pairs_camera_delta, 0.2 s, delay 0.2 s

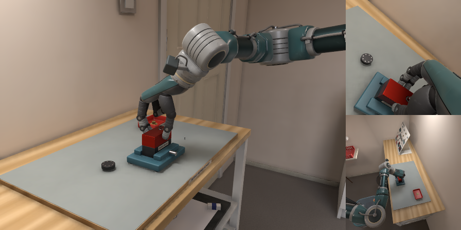R -37 38 671, -2 95 30, -86 -16 48, 29, tips 15 24 125, 24 68 125, 7 68 125, -10 43 56, -22 41 51. Base. Camera 318, 2 -95 -30

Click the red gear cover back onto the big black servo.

position x=+0 y=-2 z=+0 rotation rx=+0.0 ry=+0.0 rz=+0.1 grip=+6 thumb thumb_x=+0 thumb_y=-3 thumb_z=+0 index index_x=+0 index_y=+2 index_z=+0 middle middle_x=+0 middle_y=+3 middle_z=+0 ring ring_x=+0 ring_y=+0 ring_z=+0 little little_x=+1 little_y=+0 little_z=+1 | base forward=+0 left=+0 turn_left=+0.0
